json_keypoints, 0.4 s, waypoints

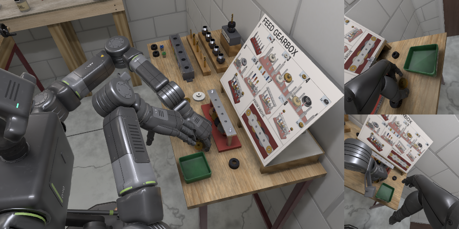R 437 10 210, 0 0 -100, 100 0 0, 96, tips 15 -12 123, 21 106 124, 4 106 125, -13 107 122, -28 104 102. L 533 101 15, 0 0 -100, -77 64 0, 25, tips 15 -20 124, 15 -76 125, 6 -43 72, -10 -41 63, -22 -40 56. Base. Camera 440 -418 782, 2 67 -74, 98 -14 -10
{"right": {"points": [437.1, 10.1, 330.2, 378.8, 9.9, 210.3, 494.8, 9.9, 210.0], "thumb": [14.9, -11.9, 123.1], "index": [21.1, 105.6, 124.2], "middle": [3.9, 106.2, 125.3], "ring": [-12.6, 106.7, 121.6], "little": [-28.2, 104.4, 102.2]}, "left": {"points": [533.3, 101.6, 134.8, 515.8, 115.7, 14.8, 550.2, 87.1, 14.7], "thumb": [15.0, -20.1, 124.2], "index": [15.2, -76.3, 125.3], "middle": [6.0, -43.3, 71.6], "ring": [-10.2, -40.6, 62.5], "little": [-21.8, -40.2, 56.5]}, "base": [0.0, 0.0, 0.000]}

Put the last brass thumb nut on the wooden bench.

{"right": {"points": [437.0, 10.1, 330.1, 378.8, 9.9, 210.3, 494.8, 10.0, 210.0]}, "left": {"points": [533.1, 102.4, 142.5, 515.8, 116.5, 22.6, 549.7, 88.2, 22.5], "thumb": [15.1, -20.2, 124.2], "index": [15.2, -74.7, 125.3], "middle": [5.8, -43.9, 73.4], "ring": [-10.2, -40.5, 65.9], "little": [-21.6, -39.9, 58.3]}}
